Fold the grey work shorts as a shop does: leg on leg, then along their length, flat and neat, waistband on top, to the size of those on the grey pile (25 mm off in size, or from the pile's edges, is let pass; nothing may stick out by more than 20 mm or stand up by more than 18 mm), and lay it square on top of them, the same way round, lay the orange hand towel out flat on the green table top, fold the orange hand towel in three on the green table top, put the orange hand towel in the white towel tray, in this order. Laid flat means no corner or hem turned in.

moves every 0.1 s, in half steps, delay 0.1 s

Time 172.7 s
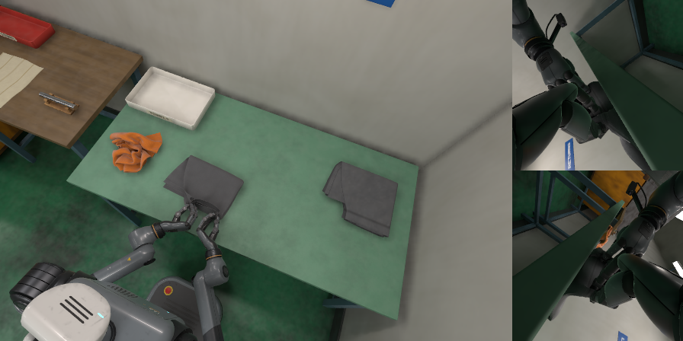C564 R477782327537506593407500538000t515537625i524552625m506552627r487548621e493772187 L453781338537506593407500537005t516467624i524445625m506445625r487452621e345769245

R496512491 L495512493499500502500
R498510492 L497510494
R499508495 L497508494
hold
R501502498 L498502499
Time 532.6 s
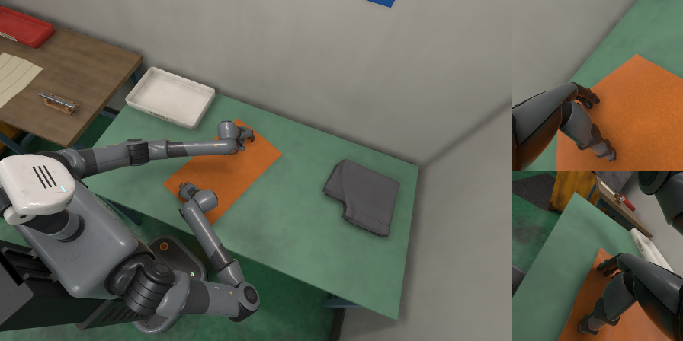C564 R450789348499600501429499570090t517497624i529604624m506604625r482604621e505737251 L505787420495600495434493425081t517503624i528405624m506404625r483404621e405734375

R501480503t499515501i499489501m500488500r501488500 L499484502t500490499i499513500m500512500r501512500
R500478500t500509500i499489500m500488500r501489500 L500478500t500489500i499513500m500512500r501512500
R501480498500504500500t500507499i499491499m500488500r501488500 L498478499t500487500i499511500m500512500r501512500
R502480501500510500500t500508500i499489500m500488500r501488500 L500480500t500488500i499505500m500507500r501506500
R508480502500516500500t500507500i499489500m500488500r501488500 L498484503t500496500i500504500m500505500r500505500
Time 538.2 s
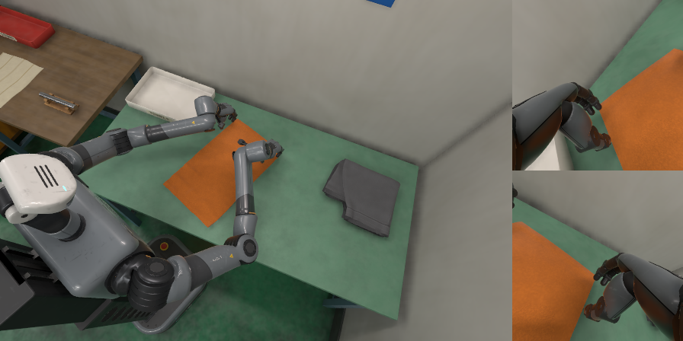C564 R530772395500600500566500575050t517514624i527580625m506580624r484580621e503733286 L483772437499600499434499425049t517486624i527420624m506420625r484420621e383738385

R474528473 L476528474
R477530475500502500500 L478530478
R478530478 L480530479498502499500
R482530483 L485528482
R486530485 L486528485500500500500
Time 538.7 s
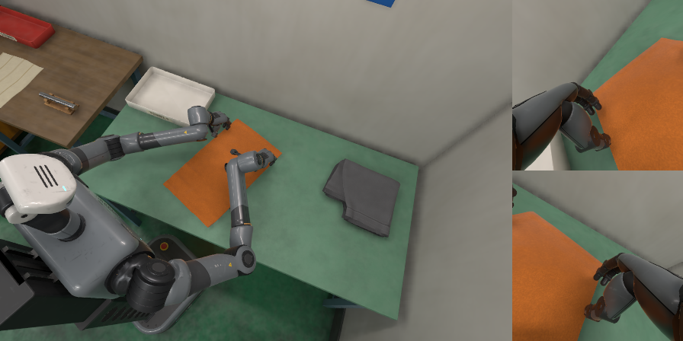C564 R523781388500600500567500574050t517514624i527580625m506580624r484580621e502738279 L477781430500600499433499426049t517486624i527420624m506420625r484420621e376743382

R489528487 L488526488
R490526489 L492526491
R492522493 L494522494
R494520494 L496520495
R496518495 L496516495
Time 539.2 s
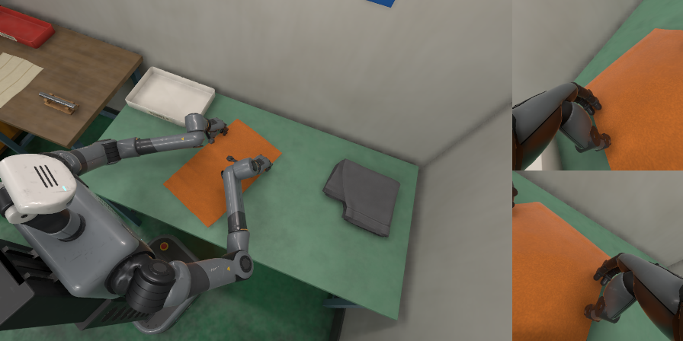C564 R521787385500600500567500574050t517514624i527580625m506580624r484580621e500741276 L475787428500600499433499426049t517486624i527420624m506420625r484420621e373746380

R498514496 L496514495
R498506499
hold
hold
L500504500i500500501
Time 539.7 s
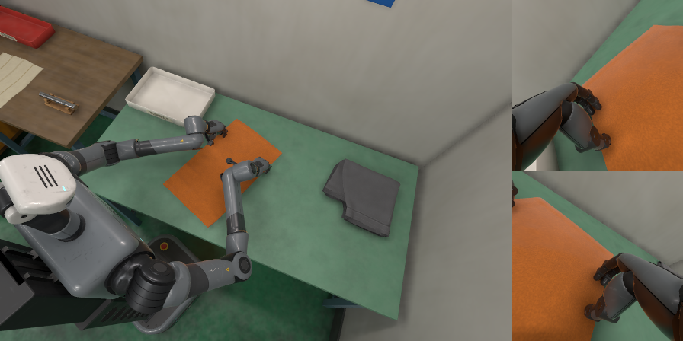C564 R520789385500600500567500574050t517514624i527580625m506580624r484580621e499742276 L475789427500600500433500426049t517486623i527420625m506420624r484420621e373746379

R500502500
R500504500 L500504500
R500508500 L500508500
R500510500
R500510500
R500512500 L500510500
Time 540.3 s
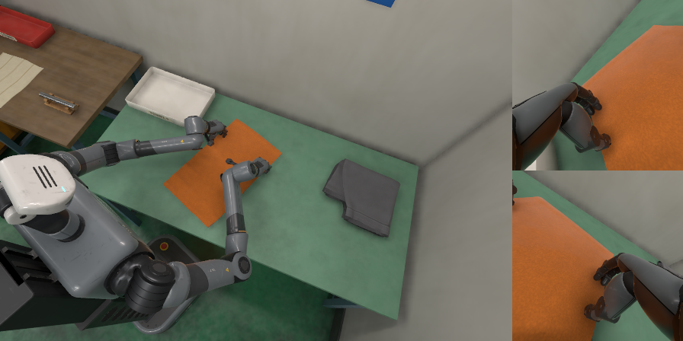C564 R520790385500600501567500575050t517513623i527580625m506580624r484580621e499742276 L475789427500600500433500426049t517486623i527420625m506420624r484420621e373746379

hold
Rm500501501 L500510500i500499499
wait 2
Rt500505500i500495500m500495500r500495500 L500510500t500495500i500505500m500505500r500505500
L500512500
Ri500495500m500495500r500495500 Lm500505500r500505500
Rt500504500i500495500m500495500r500495500 Lt500496500i500504500m500505500r500505500
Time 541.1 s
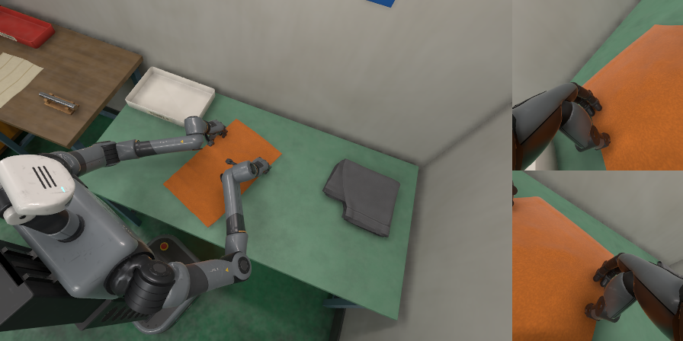C564 R520790385500600501567499575043t516516623i526576625m506576624r485575621e499742276 L475789427500600500433500426043t516483624i526424624m506424624r485424621e373746379

R500512500497500501500t500504500i500495500m500495500r500495500 Lt500496500i500504500r500505500
Rt500504500i500495500m500496500r500494500 Lt500496500m500504500r500505500
Rt501505500i500495500m500496500r500494500 Lt501495500i500504500m500504500r500505500
Rt501505500i500495500m500496500r500494500 Lm500504500r500506500
R503512499499500502500t501505500i500495500m500496501r500494500 Lt501495500i500504501m500504501r500506500
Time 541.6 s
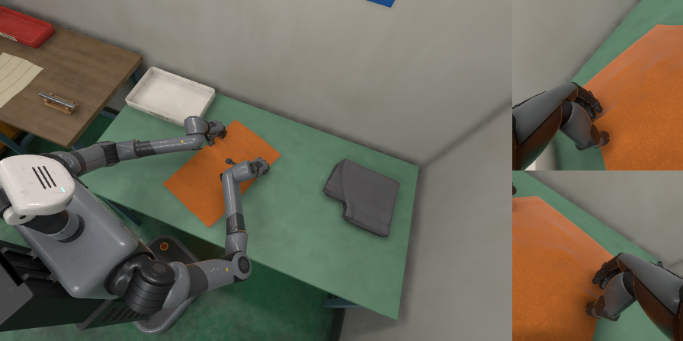C564 R520790385500600500567500575032t516520624i525568625m506568624r486565621e499742276 L475789427500600500433500426033t516480624i526429624m506431624r486434621e373746379

Rt500505500i500495500m500496501r501494500 Lt500495500i500504501m500504501r501506500
Rt500506500i500495500m500496500r501494500 Lt500495500i500505500m500504500r501506500
Rt500506500i500495500m500495500r501494500 L499512502t500495500i499507500m500505500r501506500
Rt500506500i499495500m500495500r501494500 Lt500494500i499506500m500505500r501506500
Rt500506500i499494500m500496500r501494500 Lt500494500i499506500m500505500r501506500
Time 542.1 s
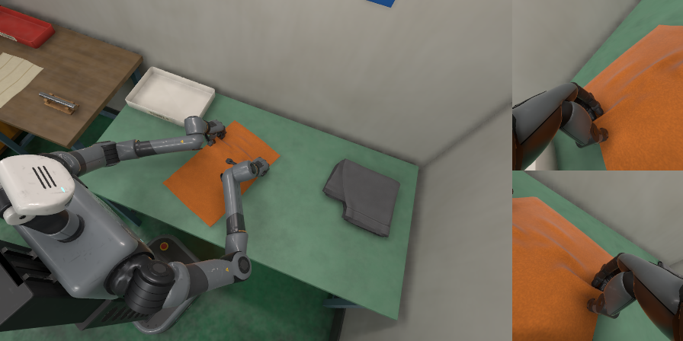C564 R520790385500600500567500575020t516526624i525562625m506562624r487557621e499742276 L475789427500600500433500426021t516474624i525435625m506437625r486442621e373746379

Rt500507500i499494500m500495500r501494500 Lt500494500i499507500m500505500r501506500
Rt501507500i499494500r501494499 Lt501494500i499507500m500505500r501506499
Rt501507499i499494499m500496500r500495499 Lt501493500i499507500m500505500r501506499
Rt501508499i499493499m500496500 Lt500492499i499508499m500506499
Rt500508499m500495500r500498500 Lt500492499i499509499m500506500
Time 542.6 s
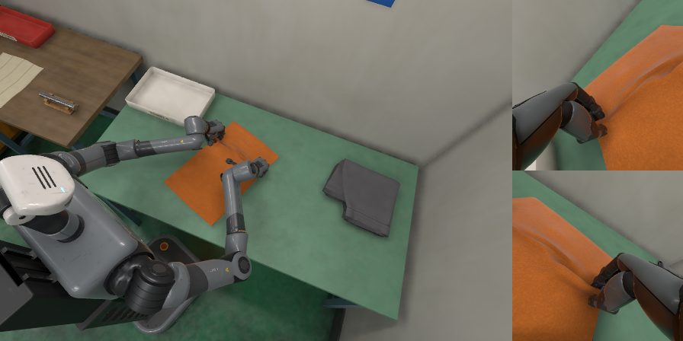C564 R520790385500600500567500575007t516532624i524554625m506556624r487548621e499742276 L475789427500600500433500426007t517467624i524444626m506443625r487451621e373746379

Rt500502499i499494499m500495500 L499512502t500497499i499508498m500506499
Ri500499499m500495500 Li500503498m500506499
Rm500494499 Lt500495499i500504499m500502499
Rt501505499i500498499m500499499 Lt501483495i499508497m500504498
R499512497t502516496i499492498m500498498 Lt503473490i499514494m500507496
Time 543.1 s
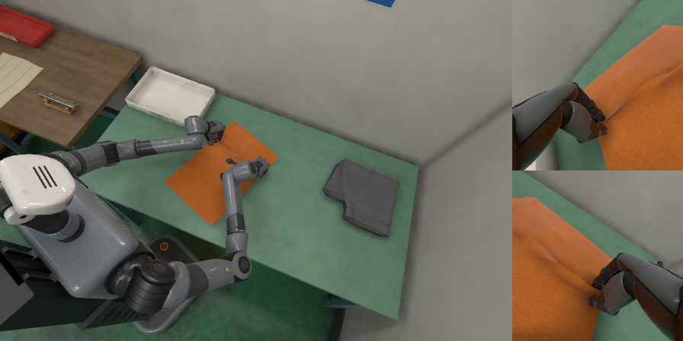C564 R520790385500600500567500575005t516531624i524553625m506552624r487547621e499742276 L475789427500600500433500426003t517467624i524448625m506446625r487452621e373746379

Rt503526492i499486495m500495497 Lt504467486i498519491m500509495
Rt504532487i499482492m500492496
hold
Rm500491496
hold
R500510500 L497508501
R499504497 L497504498
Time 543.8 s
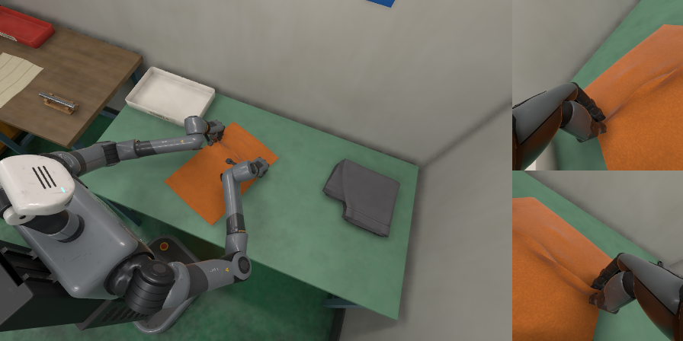C564 R520790385500600500567500575002t516534624i524551625m506553624r487547621e499742276 L474789427500600499433500426001t517465624i524448625m506445625r487452621e373746379

R498498496t504531487i499483492 L497498498
R496492495 L496492495
R493486492 L493486492
R492478491 L493478489503500499500m500510495
R489474487 L489474487
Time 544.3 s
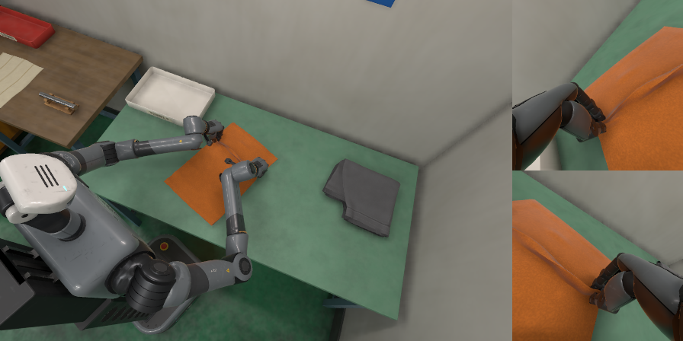C564 R518786383500600500567500575001t516534624i524551625m506553625r487547621e500742274 L473785425500600500433500426001t517465624i524448625m506445625r487452621e371747379

R487470483m500490495 L487470483
R482468480 L482468480
R479462476 L478464474
R475460472 L476462470
R472458468 L472458468
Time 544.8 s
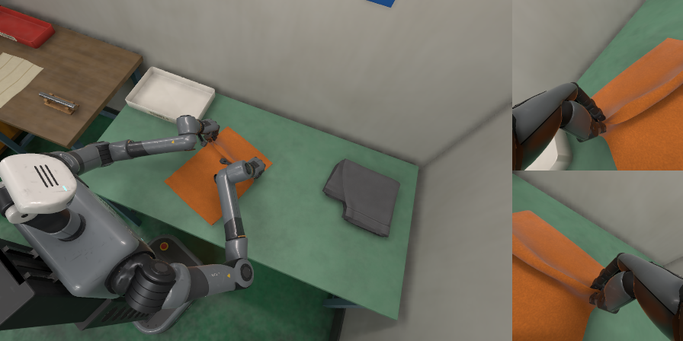C564 R513778378500600500567500574001t516534624i524551625m506553625r487547621e501742269 L468777419500600501433500426001t517465624i524448625m506445625r487452621e365748378

R471458467 L471456467
R472456465 L469456466
R472456465e508494482 L471456467
R471454467e509492484 L472456465
R472458468 L474460466
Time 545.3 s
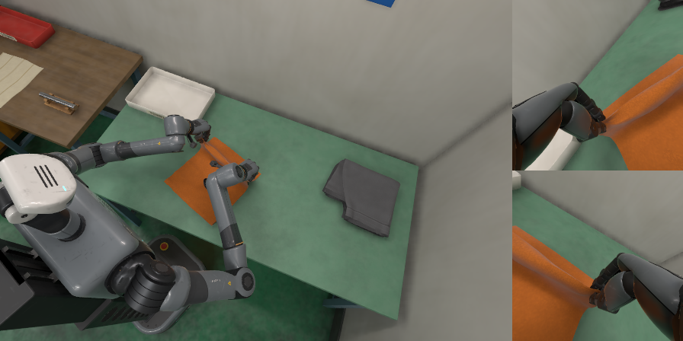C564 R505765369500600500567500574001t516534624i524551625m506553625r487547621e502741263 L460765410500600501433501425001t517465624i524448625m506446625r487452621e359748377

R474462469 L474464469
R475466472 L477466473
R479470476498500499500 L478470474e488494505
R482474480 L481474477e491494504
R485478482 L483478481
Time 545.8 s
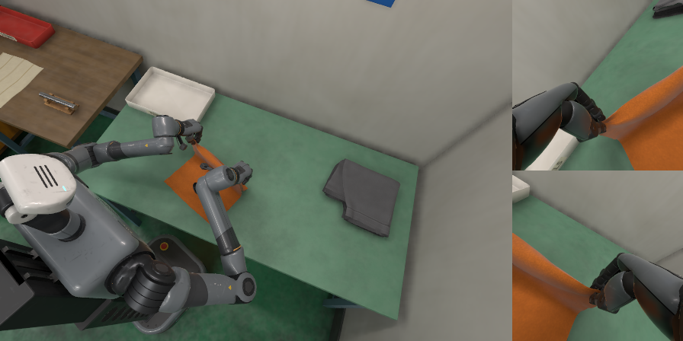C564 R499757361500600500567500574001t516534624i524551625m506553625r487547621e503741261 L453756403500600500433500425001t517465624i524448625m506446625r487452621e355748377

R486482485 L486482485
R489486487 L489486487
R492488491 L493488489
R493490492 L493492492
R496492495 L497494494
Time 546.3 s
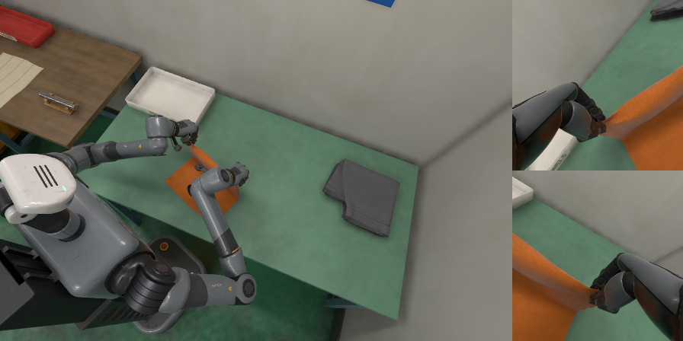C564 R496752358500600499567500574001t516534624i524551625m506553625r487547621e503741260 L450752399500600500433500425001t517465624i524448625m506445625r487452621e355748377

hold
hold
L500500500
hold
hold
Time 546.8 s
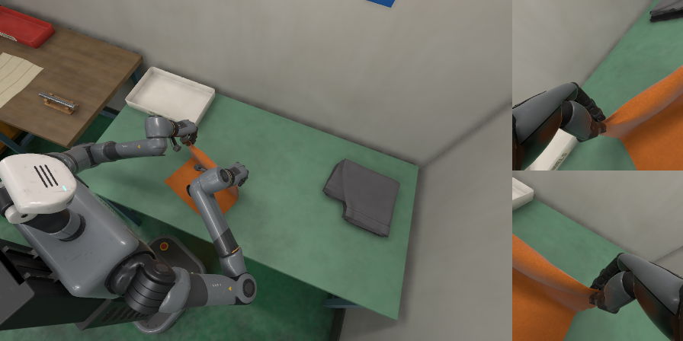C564 R496752358500600499567501574001t516534624i524551625m506553625r487547621e503740260 L450752399500600500433500425001t517465624i524448625m506445625r487452621e355748377

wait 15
R500490500 L502490501
R500482500 L501480503
R500478500 L502476504500502500500
R502480501 L502480504
R502486501 L502488501
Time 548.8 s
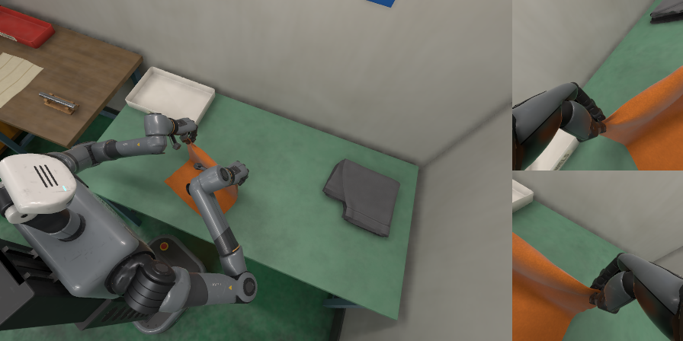C564 R496748358500600499567500574001t516534624i524551625m506553625r487547621e504740262 L451748400500600500433500426001t517465624i524448625m506445625r487452621e357747378

hold
hold
hold
hold
hold
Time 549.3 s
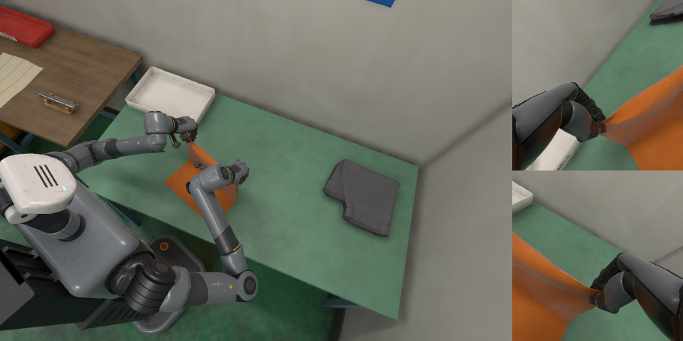C564 R496748358500600499567500574001t516534624i524551625m506553625r487547621e504739262 L451747400500600500433500426001t517465624i524448625m506445625r487452621e357747378

R502502504 L502502504497500501500
R507506508499500502500 L507506508
R509510512 L509510512499500502500
R509510512499500502500 L509512512499500502500
R511512513499500502500 L511512513497498501500
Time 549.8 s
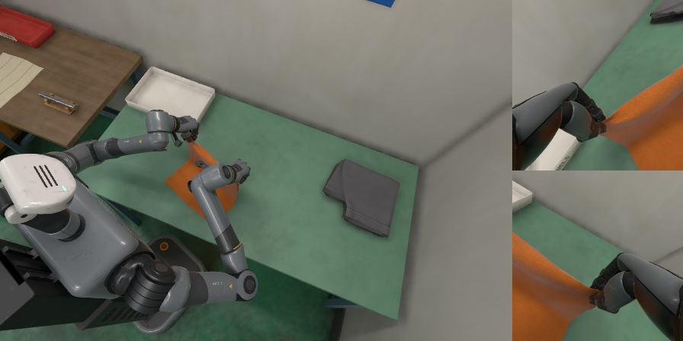C564 R498749360499600499567502574001t516534624i524551625m506553625r487547621e504739263 L452749402499600499433498426001t517465624i524448625m506445625r487452621e359747379

R512514516499500502500 L513512514497498501500
R515516518498500503500 L516516516496500502500
R517518522498500503500 L518520520
R519522523498500503500 L519524523496500502500
R519528523495500504500 L518526524495500504500
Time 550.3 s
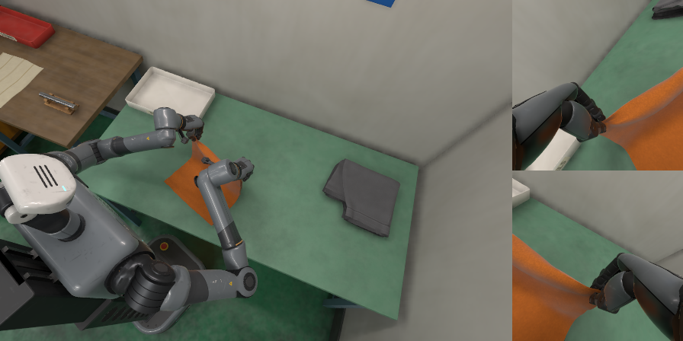C564 R502754365496600496567505574001t516534624i524551625m506553625r487547621e504739266 L457754407496600495433494426001t517465624i524448625m506446625r487452621e362746380

R520530525495500504500 L522530526495500504500
R523532527494500506500 L523534527494500506500
R525538528494500506500 L525536528494500506500
R526540531494500506500 L525538528494500506500
R526540531494500506500 L525540528493500505500
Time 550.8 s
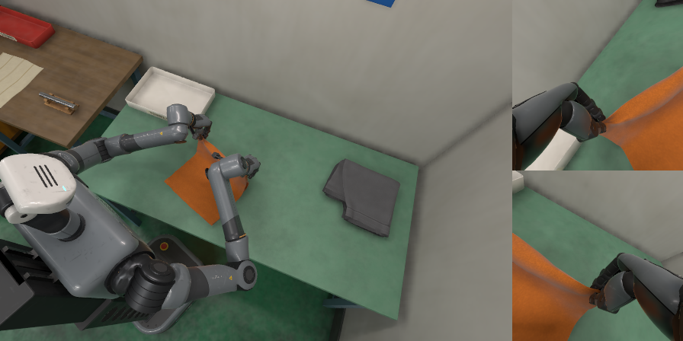C564 R508763372491599491566512574001t516534624i524551625m506553625r487547621e503739272 L462762413491599490434487426001t517465624i524448625m506446625r487452621e369744382

R526540531494500506500 L526540531493500505500
R526540531493500505500 L526538531493500505500
R527538530492500507500 L526538531493500505500
R525536528493500508500e500486532 L526536531494500506500
R523534527494500506500 L525534528494500506500
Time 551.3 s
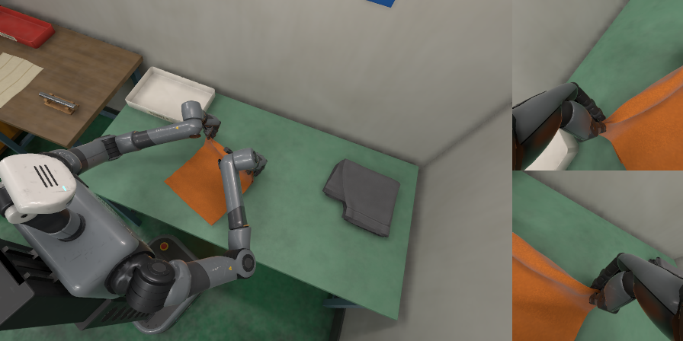C564 R515774380485597484565522572001t516534624i524550625m506553625r487547621e502736281 L469773421485597483435477428001t517465624i524449625m506446625r487452621e378741383

R522532526494500506500 L523530525494500506500
R521530524494500506500 L521528524494498506500
R517526522495500504500 L519526523495500504500
R517524519495500504500 L516524521495500504500
R513520517 L514520515496500502500
